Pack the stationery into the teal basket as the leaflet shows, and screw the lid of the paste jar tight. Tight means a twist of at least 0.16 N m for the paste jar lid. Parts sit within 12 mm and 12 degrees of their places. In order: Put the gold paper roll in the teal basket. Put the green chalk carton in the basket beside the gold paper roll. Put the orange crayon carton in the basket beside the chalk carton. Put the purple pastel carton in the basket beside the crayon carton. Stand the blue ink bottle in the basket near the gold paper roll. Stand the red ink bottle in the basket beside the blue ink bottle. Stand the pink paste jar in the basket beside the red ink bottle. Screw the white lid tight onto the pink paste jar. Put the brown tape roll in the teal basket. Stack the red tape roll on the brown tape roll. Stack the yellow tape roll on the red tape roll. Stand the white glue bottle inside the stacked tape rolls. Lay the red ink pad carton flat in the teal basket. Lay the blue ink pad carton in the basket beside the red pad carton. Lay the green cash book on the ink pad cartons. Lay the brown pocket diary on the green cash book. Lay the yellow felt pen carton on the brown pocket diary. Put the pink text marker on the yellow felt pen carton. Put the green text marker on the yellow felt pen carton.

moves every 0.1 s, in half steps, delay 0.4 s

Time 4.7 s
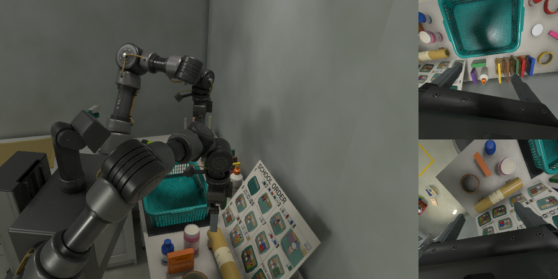C531 R507680442500600500508500600110e462603391 L493663542500600500508500600110e430598555

hold
R500498500 L500496500
R500490500e500490500 L500490500e500490500
R500480500e500480500 L499480498e501480502
R499470498e502468499 L499470498e499470503
R497462499e502462499 L498462501e500462500
R500452500e498456501 L500452500e498454496
R500444500e495452503 L500444500e498450492
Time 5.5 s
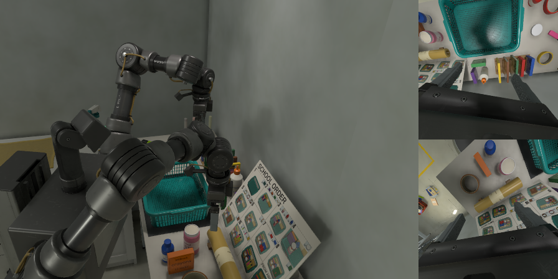C531 R507679442500600500508500600110e461603391 L493661542500600500508500600110e430598555

R500446500e495452503 L499446498e499450494
R500450500e496454502 L499450498e500454496
R500458500e500456500 L500458500e501458502
R500458500e502456499 L501458502e501458502
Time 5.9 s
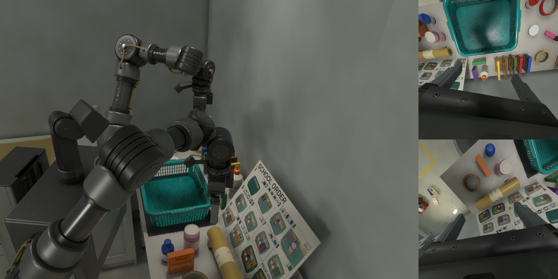C531 R507672442500600500508500600110e461595391 L493654542500600500508500600110e430590555

R500458500e502456499 L500458500e500456500
R500454500e500454500 L500454500e499454498
R499452498e498454501 L499452498e499454498
R499454498e500456500 L499454498e500456500
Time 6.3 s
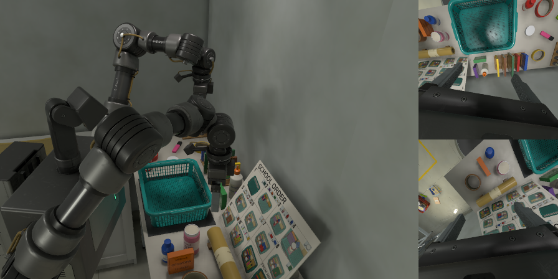C531 R507660442500600500508500600110e461586392 L493643542500600500508500600110e430580554

R500458500e502458499 L500458500e501458502
R500458500e500456500 L500458500e500458500
R500458500e500456500 L500458500e500456500
R500456500e500456500 L500456500e500456500
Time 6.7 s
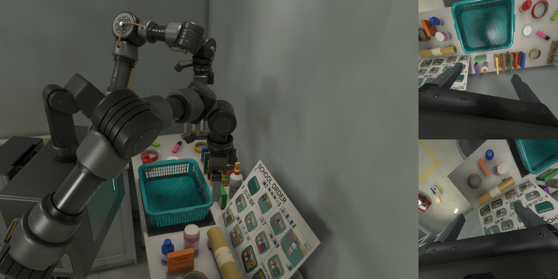C531 R507651442500600500508500600110e461577392 L493633542500600500508500600110e430571554

R499454498e500456500 L500454500e500456500
R499458498e500456500 L500456500e501458502
R500458500e502458499 L499458498e499458503
R500456500e500456500 L499458498e500456500
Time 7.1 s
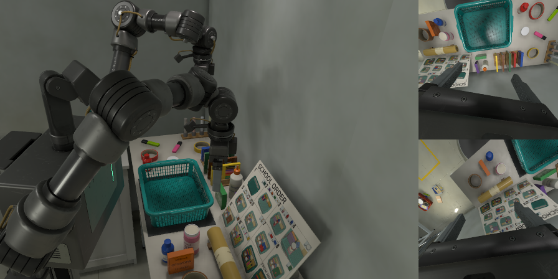C531 R507644442500600500508500600110e461568392 L493626542500600500508500600110e430562554

R500454500e500456500 L500456500e500456500
R500458500e500456500 L500456500e500456500
R500456500e500456500 L500454500e500456500
R500458500e500456500 L500456500e500456500
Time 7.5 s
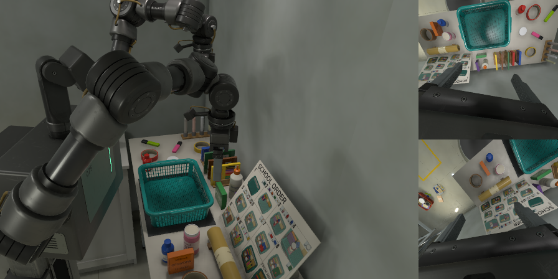C531 R507633442500600500508500600110e461559391 L493616542500600500508500600110e430554554

R499460498e504458498 L500462500e500460504
R499466498e507460496 L500468500e501462511
R500476500e507470496 L499476498e500472509
Re502484499 L499486498e500484504
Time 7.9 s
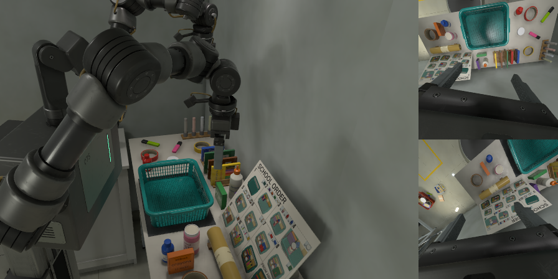C531 R507626442500600500508500600110e461550392 L493608542500600500508500600110e430544554

hold
R499498498 L500498500
hold
hold
